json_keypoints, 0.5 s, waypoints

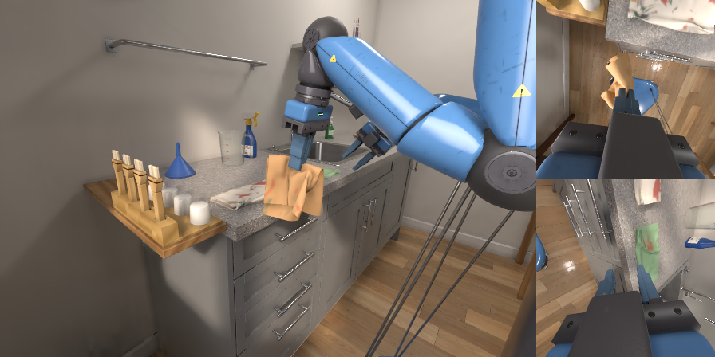R 360 -140 1018, 64 1 -77, 77 1 64, 40. L 335 184 1072, 20 0 -98, 2 -100 0, 3. Base. Camera 38 599 1199, 64 -70 -31, -73 -68 1
{"right": {"points": [282.6, -141.4, 1110.0, 336.7, -140.3, 998.8, 382.6, -139.6, 1037.2]}, "left": {"points": [311.2, 184.1, 1189.2, 335.6, 172.7, 1071.7, 335.1, 196.0, 1071.6]}, "base": [0.0, 0.0, 0.000]}

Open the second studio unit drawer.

{"right": {"points": [282.5, -141.3, 984.2, 336.7, -140.2, 873.0, 382.5, -139.5, 911.4]}, "left": {"points": [310.8, 184.7, 1063.1, 335.2, 174.9, 945.5, 334.8, 194.9, 945.5]}, "base": [-0.1, 0.0, 0.000]}
